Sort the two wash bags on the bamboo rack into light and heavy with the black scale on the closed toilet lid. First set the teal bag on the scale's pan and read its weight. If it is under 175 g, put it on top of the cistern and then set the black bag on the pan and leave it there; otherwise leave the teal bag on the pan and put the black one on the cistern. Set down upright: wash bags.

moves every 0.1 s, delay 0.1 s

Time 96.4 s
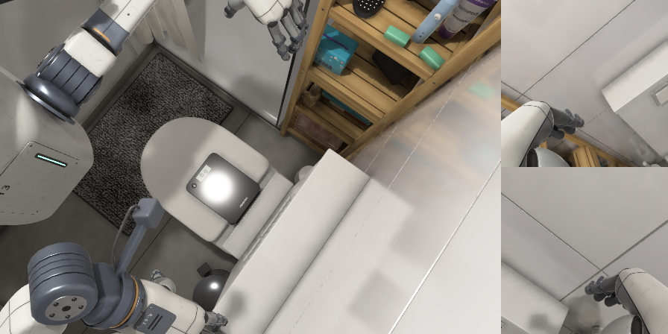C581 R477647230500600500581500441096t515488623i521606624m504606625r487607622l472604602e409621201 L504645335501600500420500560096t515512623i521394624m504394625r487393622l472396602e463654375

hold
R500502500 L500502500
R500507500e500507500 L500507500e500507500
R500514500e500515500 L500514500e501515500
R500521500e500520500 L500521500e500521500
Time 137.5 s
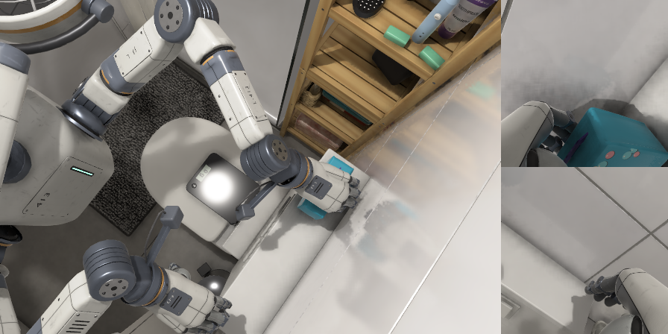C581 R477678230500600500581500441096t515488623i521606624m504606625r487607622l472604602e409652201 L539691276529592525422507562051t516488624i521421626m505421625r487422622l472415610e474644340

Lt500522499i500477499m500478500r500483500l500484494
Li500478499m500478500r500481500l500486494
Lt500513499i500487499m500486500l499491495
Lr500492500l500497499
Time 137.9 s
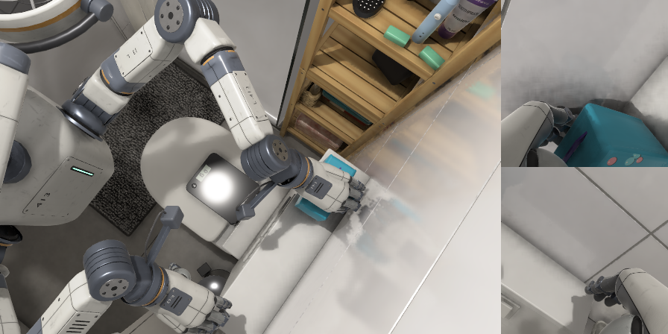C581 R477678230500600500581500441096t515488623i521606624m504606625r487607622l472604602e409652201 L539691276529592525422507562096t516508624i521396625m504398626r487402622l472399604e474644340

Li500501500r500495500l500499500
Lr500497500
hold
hold
L499499501t500499500
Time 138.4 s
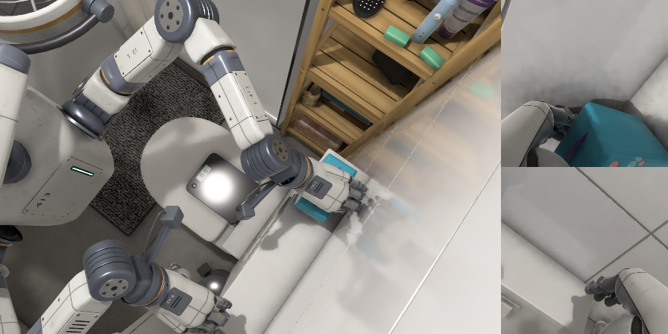C581 R477678230500600500581500441096t515488623i521606624m504606625r487607622l472604602e409652201 L539691276529592525422507562096t515511624i521397625m504396626r487396622l472397603e474644340

L498499501
L498499501
L498499502
hold
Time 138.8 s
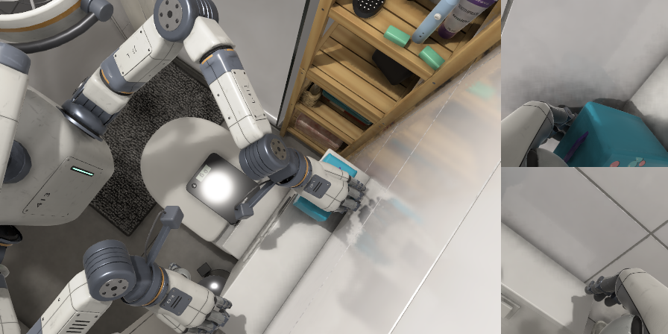C581 R477678230500600500581500441096t515488623i521606624m504606625r487607622l472604602e409652201 L538690276529592525422507562096t516510624i521396624m504396626r487396622l472397603e474644340

L499499501
hold
L500492501i501501500
L500480503500500499500
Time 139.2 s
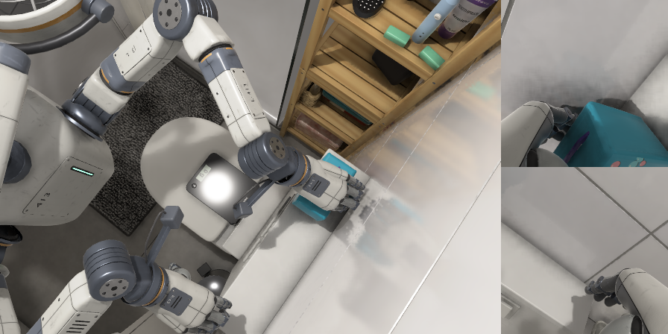C581 R477678230500600500581500441096t515488623i521606624m504606625r487607622l472604602e409652201 L538690277529592526422507562096t516510624i521396624m504396626r487396622l472397603e473644341

L501471510501500496500
L503470521503500493500i500499500
L506478534504501490500
L508493545506501487500
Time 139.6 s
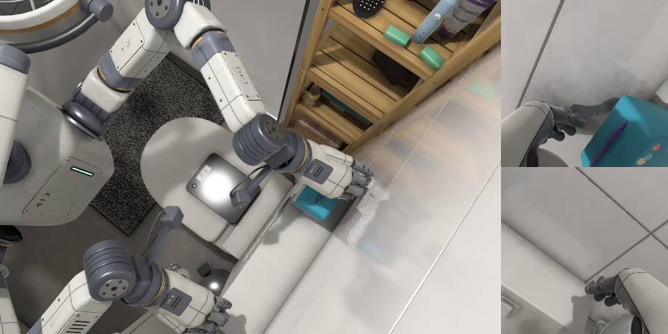C581 R477678230500600500581500441096t515488623i521606624m504606625r487607622l472604602e409652201 L539678283536589528423512562096t516510624i522396624m504396626r487396622l472397603e471642344

L510507550508501486500
L511519549509501487500
L511528543511501488500
L512535538513501490500e501546526
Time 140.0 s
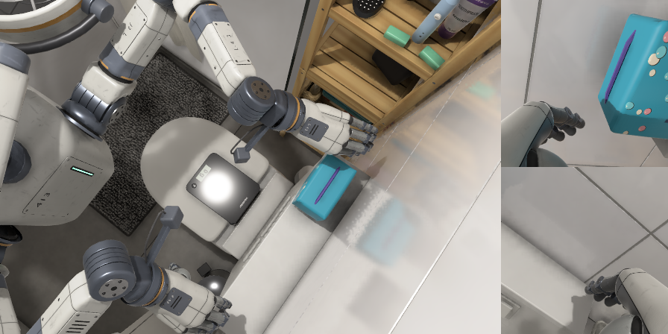C581 R477678230500600500581500441096t515488623i521606624m504606625r487607622l472604602e409652201 L544682305553576537427519566096t516510624i522396625m504396626r487396622l472397603e467653361

L512540535515501492500e502547519
L513543531517501494500e502549514
L513546527518501495500e502553509
Re500500500 L514548525518500495500e501554504
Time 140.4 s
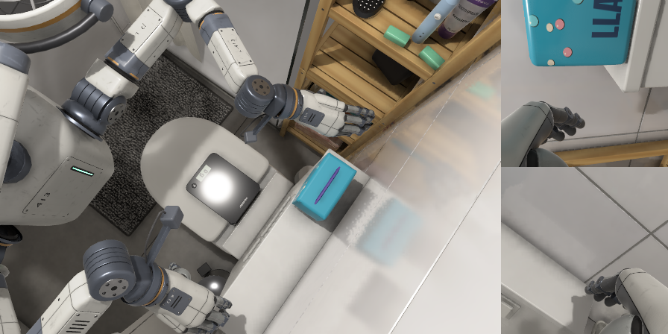C581 R477678230501600500581500441096t515488623i521606624m504606625r487607622l472604602e409652201 L550699321562559552430511571096t516510624i522396625m504396626r487396622l472397603e468674370

L515547524517499494500e498544501
L516547525516498493500e496533500
L516541522513497492500e497530497
L516536521509495492500
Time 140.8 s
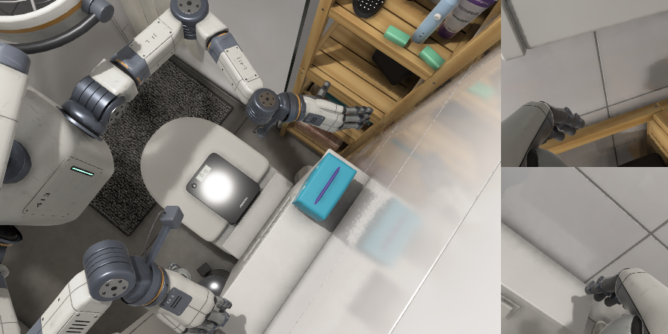C581 R477678230501600500581500441096t515488623i521606624m504606625r487607622l472604602e409652201 L556719332565539565429500571096t516510624i522396625m504396626r487396622l472397603e467693371

L512524515505496493500
L505512507503498496500
hold
hold
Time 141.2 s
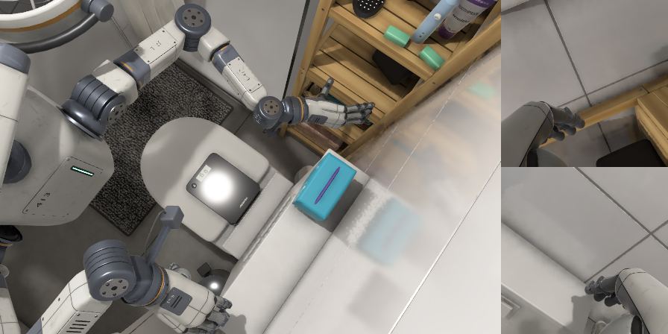C581 R477678230500600500581500441096t515488623i521606624m504606625r487607622l472604602e409652201 L560728337565529571426500567096t516510624i522396625m504396626r487396622l472397603e466704369

hold
hold
hold
L500499499
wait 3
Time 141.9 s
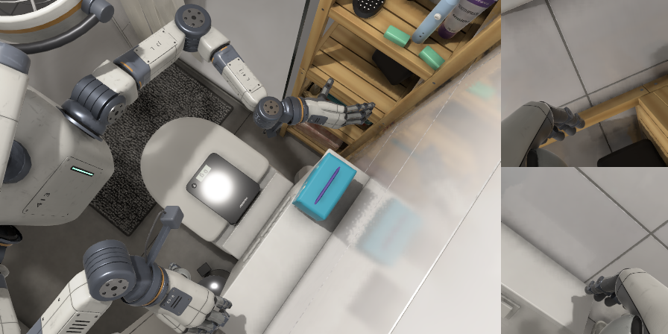C581 R477678230500600500581500441096t515488623i521606624m504606625r487607622l472604602e409652201 L560727337565529571426500567096t516510624i522396625m504396626r487396622l472397603e466704369

Lt499501500i500499500
Lt500507498i500491497m500495498r500498499l500499500
Lt500516492i499487493m500486492r500491495l499495497
Lt502522486i499481487m500483489r500484491l499489492
Lt500518486i500483486m500483488r501483489l497481484
Lt502510490r500484488l498482483
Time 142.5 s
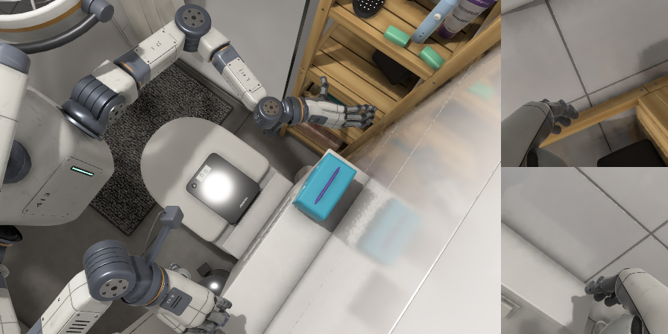C581 R477678230500600500581500441096t515488623i521606624m504606625r487607622l472604602e409652201 L560727337565529571426500567096t516530613i521379615m504381616r487383615l472391599e466704369

Lt500504496i500494495m500491494r500490492
Lt498502498r500494495
Lt498501499
L508500509499500501500t499498501i500502501m500502501r500501501l500501501
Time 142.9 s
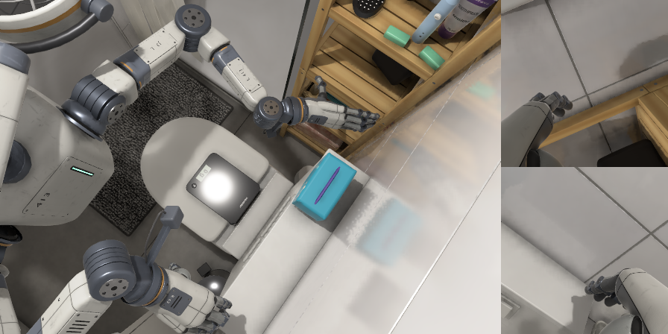C581 R477678230500600500581500441096t515488623i521606624m504606625r487607622l472604602e409652201 L560727337565529571426500567096t516536607i521370607m504370609r487370605l469375584e466704369

L522500525t500495503i500504502m500504502
L532499536498499502500t500499501i500502501m500501500
L533499538497499502500t500498502i500502501m500501500
L533498534498499502500t500496503i500503502m500501500
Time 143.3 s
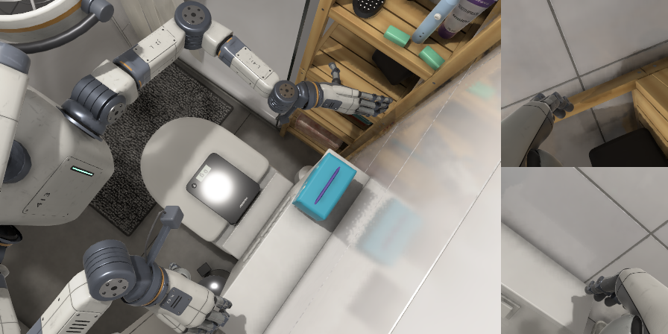C581 R477678230501600500581500441096t515488623i521606624m504606625r487607622l472604602e409652201 L570727348563532571425500567096t515534608i521373609m504372610r487371606l470376585e467702369

L531499525499500501500t500495504m500502501
L523500514t500502498i500498499m500499500
L511500505t500504497
hold
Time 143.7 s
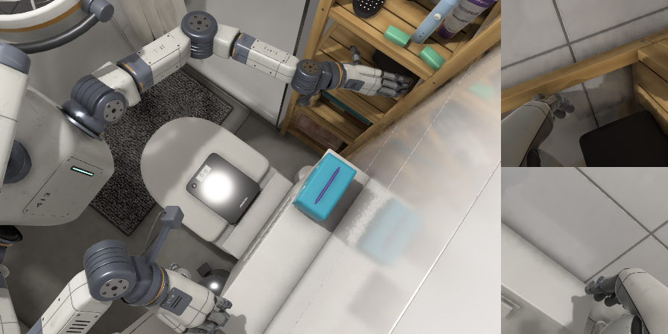C581 R477678230500600500581500441096t515488623i521606624m504606625r487607622l472604602e409652201 L580727358562534571425500566096t515532610i521374610m504373610r487371606l470376585e470704365

hold
hold
hold
L509502507500501500500
L519504514500502499500
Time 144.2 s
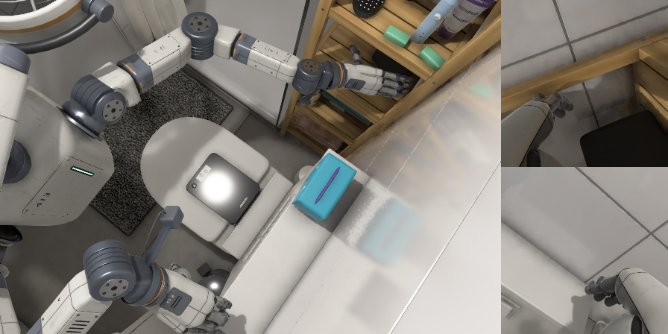C581 R477678230500600500581500441096t515488623i521606624m504606625r487607622l472604602e409652201 L581727358563534570425500567096t515534608i521373609m504372610r487371606l470376585e471704364

L523505517501502499500
L521505516
L519504515500501499500
L517504512500502499500
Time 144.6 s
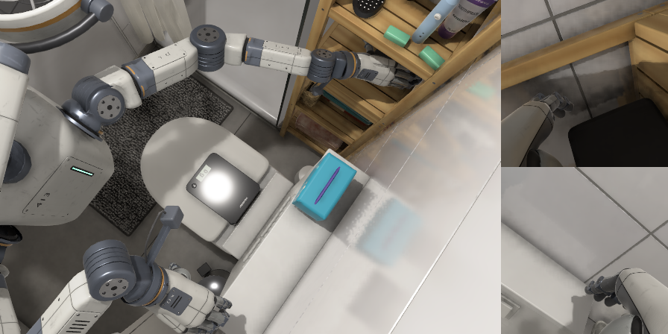C581 R477678230501600500581500441096t515488623i521606624m504606625r487607622l472604602e409652201 L590729365564533569426500568096t515534608i521373609m504372610r487371606l470376585e475706358

L514504509
L510502507501501500500
L505500505
hold
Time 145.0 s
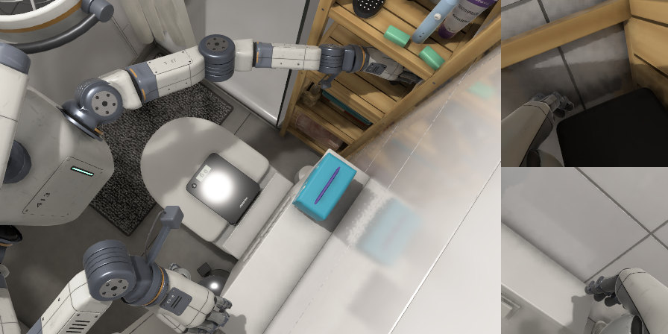C581 R477678230500600500581500441096t515488623i521606624m504606625r487607622l472604602e409652201 L595731369565532569428500569096t515534608i521373609m504372610r487371606l470376585e481704351

L500500501
hold
hold
Lt500498503i500505504m500506505r500505505l501503504
Lt500489509i500511509m500512510r500511509l502508509
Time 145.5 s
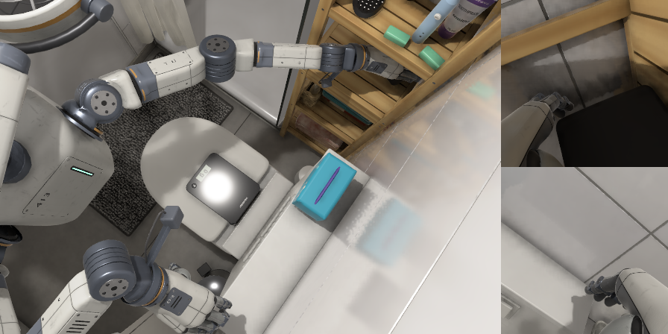C581 R477678230500600500581500441096t515488623i521606624m504606625r487607622l472604602e409652201 L596730370565532569428500569096t515534608i521373609m504372610r487371606l470376585e481703350

Li500511508m500512509r500512509l502509509
Lt500490506i500511508m500512508r500513508l501511510
Lt500501501i500501501m500513507r500512507l500511509
Lt500506495m500503501r500504503l500507505
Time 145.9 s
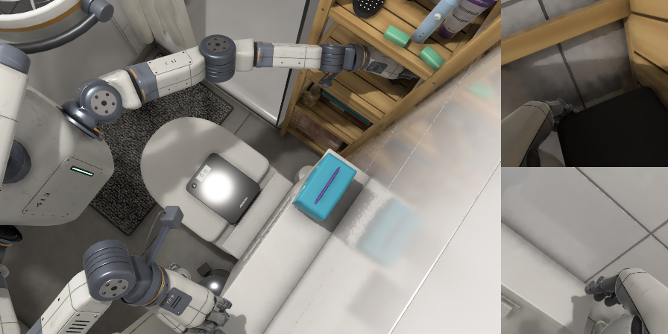C581 R477678230500600500581500441096t515488623i521606624m504606625r487607622l472604602e409652201 L596730370565532569428500569096t515525616i521384618m504385620r487385617l472386595e481703350

Lt500500499i500501500m500499498l500501501
Li500503501m500499498
Lt500493503i500505502m500502500r500501500l500501500
Lt500494503i500505503m500504502r500503501l500503502
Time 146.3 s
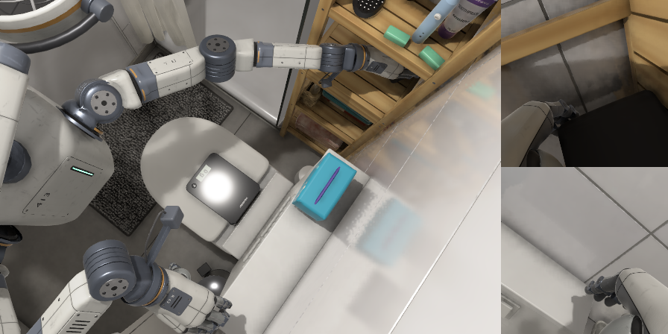C581 R477678230500600500581500441096t515488623i521606624m504606625r487607622l472604602e409652201 L596730370565532569428500569096t516526615i521385619m504387621r487389620l471391599e481703350

Lt500493503i500506503m500505502r500503502l500503502
Lt500492503i500506503m500507503r500503502l500502502
Lt499491503i500507503m500508503r500504501l500503502
Lt499490503i500508503m500509502
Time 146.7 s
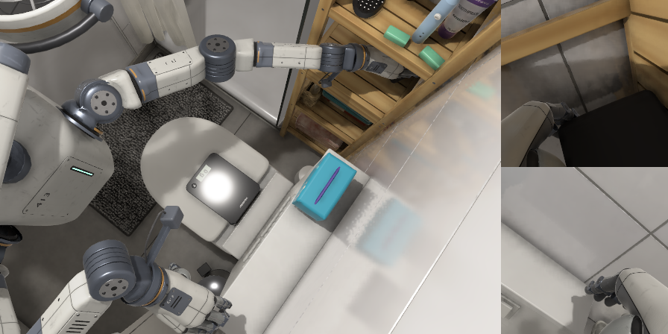C581 R477678230500600500581500441096t515488623i521606624m504606625r487607622l472604602e409652201 L595730370565532569428500569096t516521618i521390621m504389623r488392621l472395602e481703350

Lt499490503i500508503m500509502
Lt500490503i500508503m500509502r500501500
hold
Lt500490503i500508503m500509502
hold
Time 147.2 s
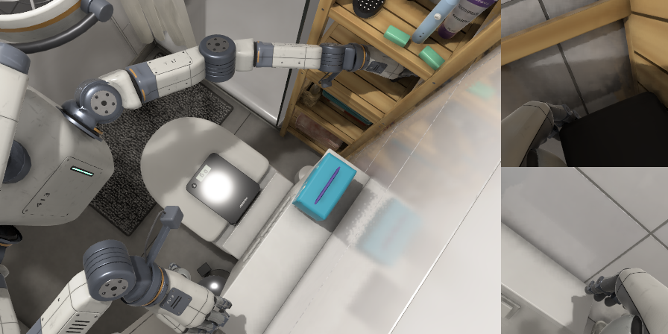C581 R477678230501600500581500441096t515488623i521606624m504606625r487607622l472604602e409652201 L595730370565532569428500569096t516516620i521393623m504392624r488396622l472397603e481703350

Lt500487504i500512504m500511502r500503500l500503501
L500498500t500484503i499512504m500512501r500504500
L499494499t500481504i499513504m500512501r500504500l500503501
L498490498t500477504i499514503m500512500r500504500l500503502
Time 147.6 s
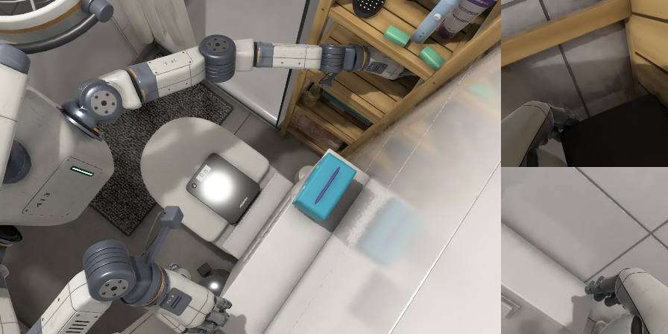C581 R477678230500600500581500441096t515488623i521606624m504606625r487607622l472604602e409652201 L596730369565532569428499569096t516515621i521397625m504396625r488399622l472400604e481703350

L496487495t499477504i500515503
L494486494500499499500t498476504
L492488492t498474503i500513502m500511500r500502500l500502501
L495492494500499500500t498474503i500513502m500512500
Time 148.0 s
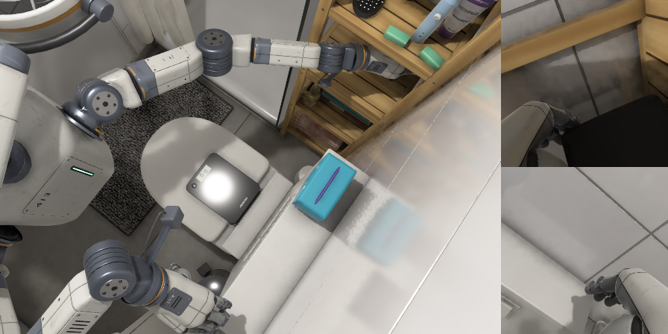C581 R477678230500600500581500441096t515488623i521606624m504606625r487607622l472604602e409652201 L594726368565532569427500569095t516511622i521401626m504400625r488403622l472403606e479703354

Lt499474503i499515502m500513500r500502500
L500499500t499470504i499521501m500519499r500506500l501505502
Lt499469504i500521500m500519499r500508500l501506502
L498499499
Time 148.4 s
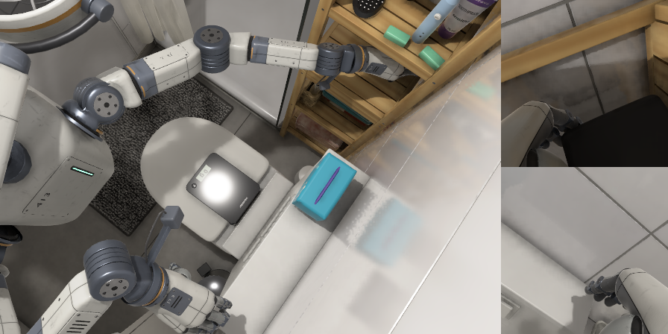C581 R477678230500600500581500441096t515488623i521606624m504606625r487607622l472604602e409652201 L593724366564532569427500568089t516508624i521404626m505402625r488408622l473406608e478703356

L490500494
L481499488500499500500
L475498483500498500500
L472498481
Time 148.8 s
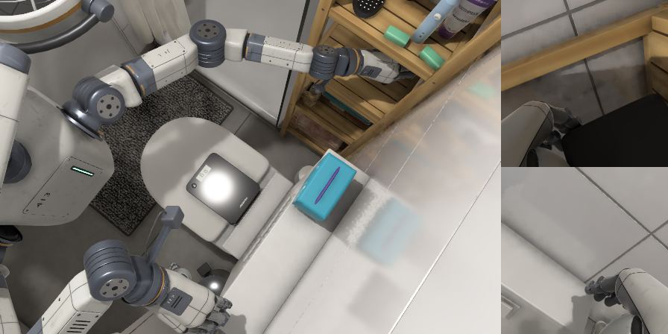C581 R477678230500600500581500441096t515488623i521606624m504606625r487607622l472604602e409652201 L589724363564532570427500568085t516506625i521406626m505405625r488412622l473410609e475703360

L472498482500498500500
L477498485
L486499491
hold
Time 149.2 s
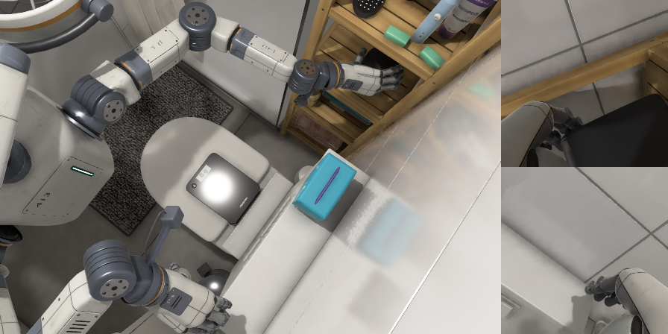C581 R477678230500600500581500441096t515488623i521606624m504606625r487607622l472604602e409652201 L577723355563532571425500567083t516504625i521407626m505405625r488412622l473410609e470698367

Lt500473502
hold
L498500498
L491500492
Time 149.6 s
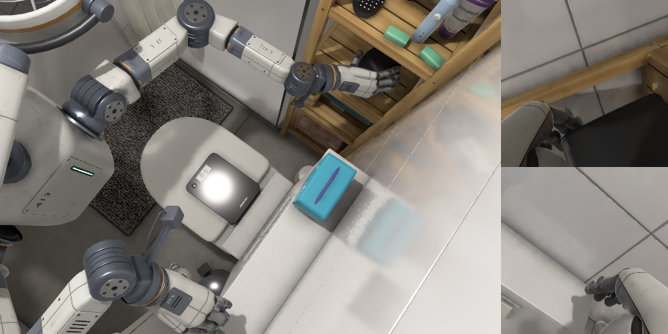C581 R477678230500600500581500441096t515488623i521606624m504606625r487607622l472604602e409652201 L576723355563532571425500566082t516504625i521407626m505406625r488412622l473410609e469697368

L482500486
L474502481t499474502m499513500
L470504478
L466507476
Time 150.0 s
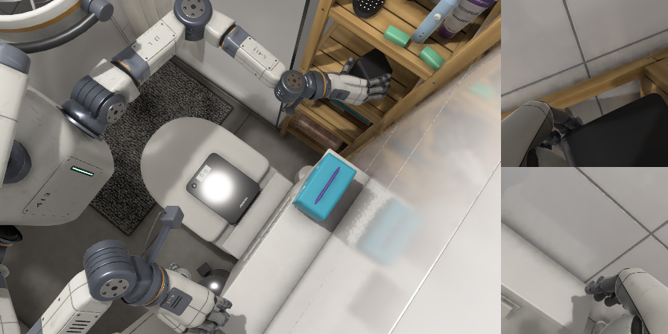C581 R477678230500600500581500441096t515488623i521606624m504606625r487607622l472604602e409652201 L569723349563532571425500567082t516504625i521407626m505406626r488412622l473410609e468692370

L464510476
L461514475
L460518474
L461523475501499500500
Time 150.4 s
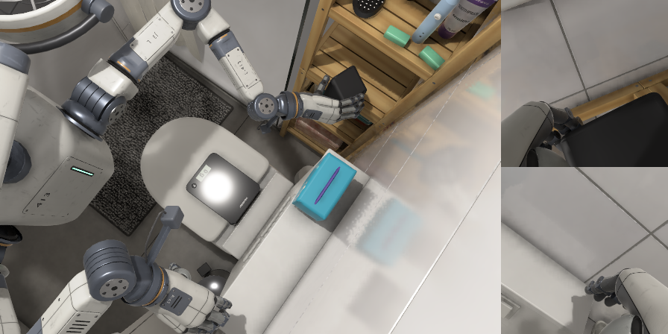C581 R477678230500600500581500441096t515488623i521606624m504606625r487607622l472604602e409652201 L554727338563532570426500567082t516504625i521407626m504406626r488412622l473410609e468686371

L462527476
L465530477
L467532478
L468535479
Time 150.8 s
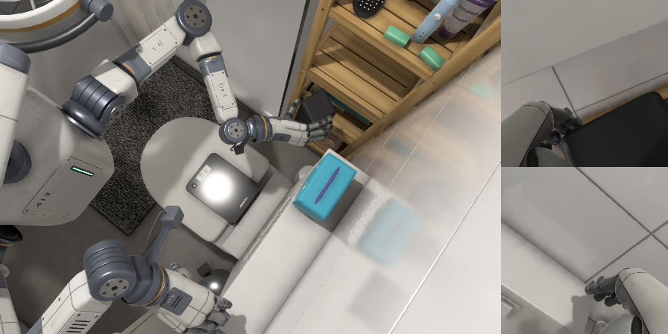C581 R477678230500600500581500441096t515488623i521606624m504606625r487607622l472604602e409652201 L537739328563532571425500566082t516504625i521407626m504406626r488412622l473410609e465704370

L469537479
L470537480
L470537480499500500500
L470537481e486530483
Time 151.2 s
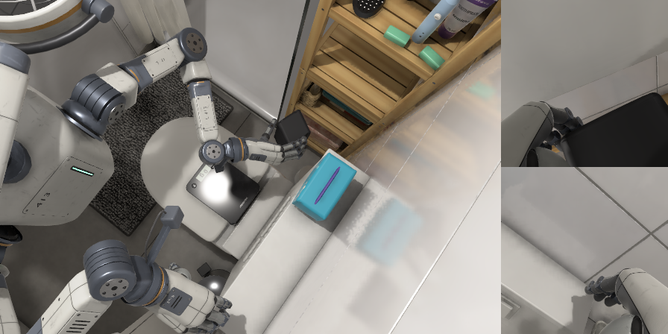C581 R477678230500600500581500441096t515488623i521606624m504606625r487607622l472604602e409652201 L523755319563531571425500566082t516504625i521407626m504406626r488412622l473410609e459722364

L469536480
L468533479
L466532478
L465532477
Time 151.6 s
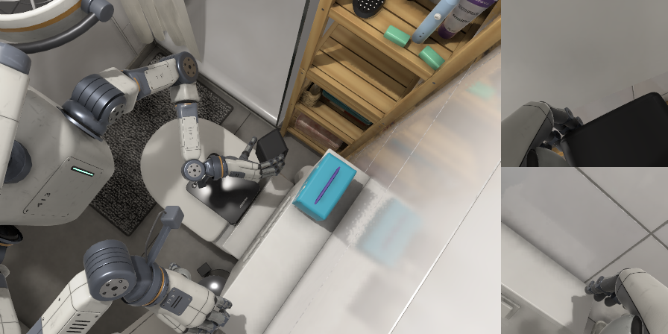C581 R477678230500600500581500441096t515488623i521606624m504606625r487607622l472604602e409652201 L509771310563532571425500566082t516504625i521407626m504406626r488412622l473410609e452735356

L465530477
L465529478
L464530477
L467530478
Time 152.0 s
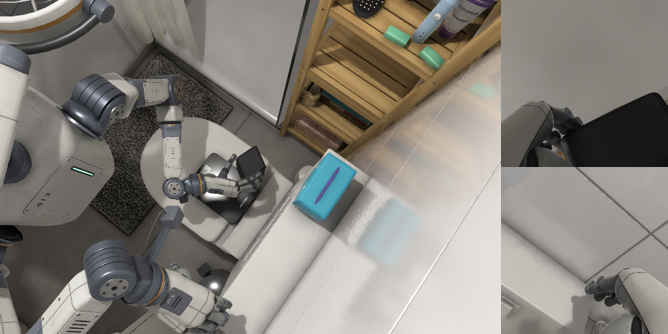C581 R477678230500600500581500441096t515488623i521606624m504606625r487607622l472604602e409652201 L494784300563532571425500567082t516504625i521407626m504406626r488412622l473410609e442745345

L470530480e483512472
L475530483e486509473
L480529486e487507474
L486528490t498475502i499517500
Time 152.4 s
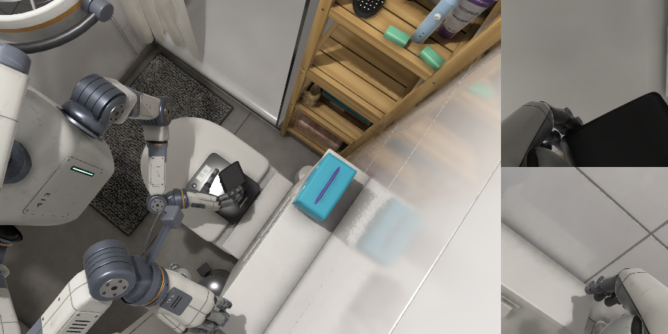C581 R477678230500600500581500441096t515488623i521606624m504606625r487607622l472604602e409652201 L480798291563532571425500567082t516504625i521407626m504406626r488412622l473410609e434750333

L492524494
L496515498
hold
L500500500500499500500
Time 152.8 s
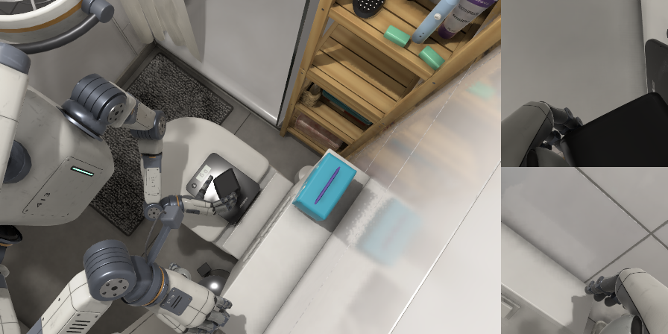C581 R477678230500600500581500441096t515488623i521606624m504606625r487607622l472604602e409652201 L476808289563532571426500567082t516504625i521408626m504406626r488412622l473410609e431752326

hold
L500500500500500500500
L500500499
L498504496
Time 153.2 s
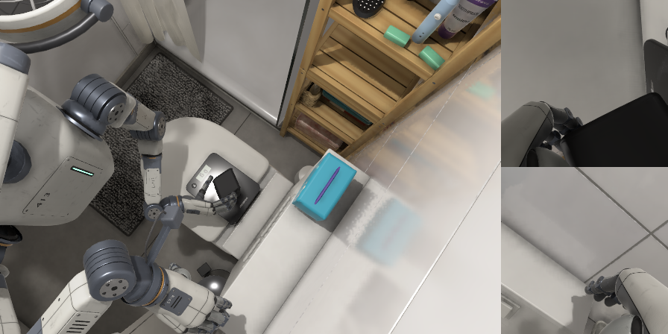C581 R477678230500600500581500441096t515488623i521606624m504606625r487607622l472604602e409652201 L476808289563532571425500566082t516504625i521408626m504406626r488412622l473410609e431752325

L497508492
L498509493
L498508495
L499507498
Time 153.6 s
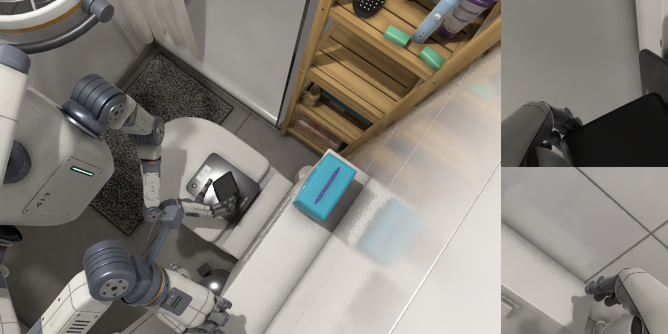C581 R477678230500600500581500441096t515488623i521606624m504606625r487607622l472604602e409652201 L475811286563532571425500566082t516504625i521408626m504406626r488412622l473410609e430752321

L500505499
hold
L500501500
hold
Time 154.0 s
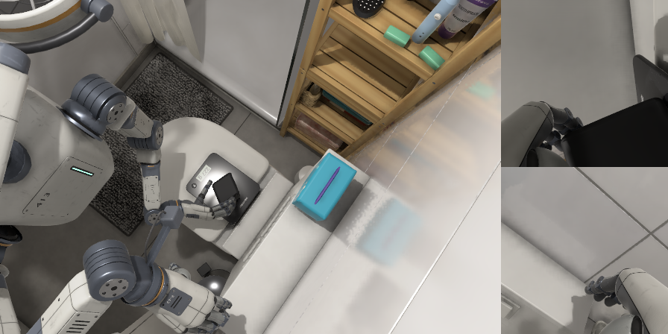C581 R477678230500600500581500441096t515488623i521606624m504606625r487607622l472604602e409652201 L475813286563532571425500566082t514504625i520408626m504406626r488412622l473410609e429752319

hold
Lt501488502i500508501m500507500
Lt501500500i500499500m500501500
Lt500502500i500498500m500498500r500498500l500498499
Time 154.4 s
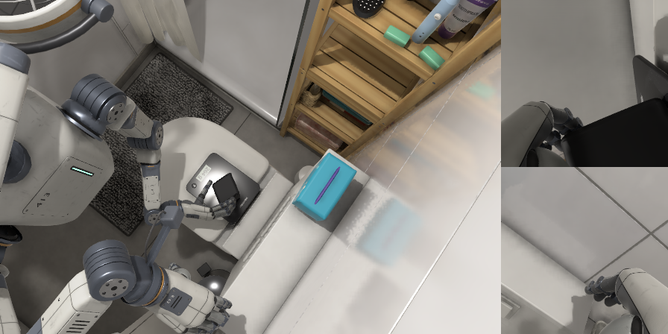C581 R477678230500600500581500441096t515488623i521606624m504606625r487607622l472604602e409652201 L475813286563532571425500566082t513504625i520408626m504406626r488412622l473410609e429752319

Lt500503499i500496500m500496500r500495500l500496499
Lt500507497i500489499m500487499r500483500l500487494
Lt501519490i500474489m500474490r500471491l500478487
Lt504530479i500467479m500468481r500470487l497473479
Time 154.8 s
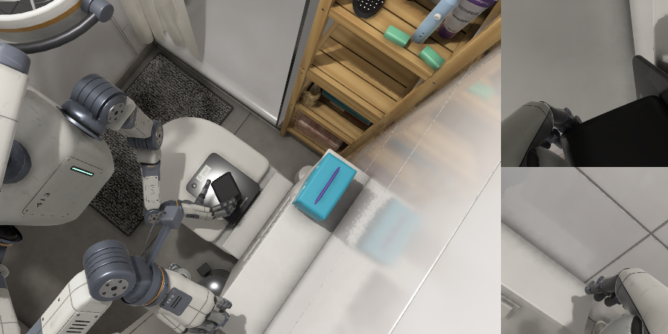C581 R477678230500600500581500441096t515488623i521606624m504606625r487607622l472604602e409652201 L475813286563532571425500566096t514511623i521400626m504398626r488404622l473403606e429752319

Lt500524482i500474478m500481486r500481489
Lt500510492i501489490r500491494
Lt501506495i501501500m500501500r500495496
Li500505504
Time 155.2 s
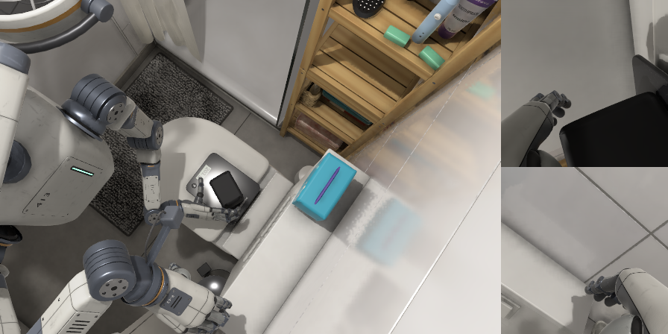C581 R477678230500600500581500441096t515488623i521606624m504606625r487607622l472604602e409652201 L475813286563532571425500566096t515535608i521367604m504370610r488375609l470377586e429752319

Lr500498498
Lr500499499
hold
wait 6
L498494499
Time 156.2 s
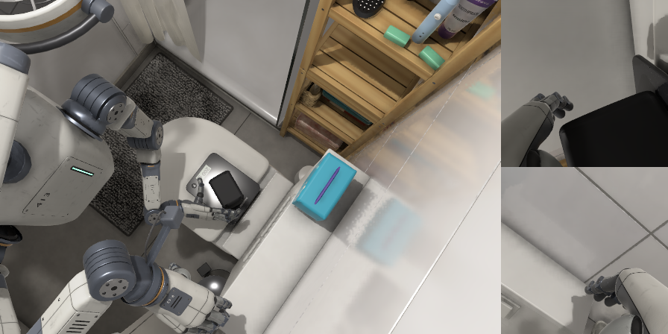C581 R477678230500600500581500441096t515488623i521606624m504606625r487607622l472604602e409652201 L475813286563532571425500566096t515535608i521372608m504372610r488371606l470376585e429752319

L495483496
L492471493499500501500
L490462492
L491456493499500501500
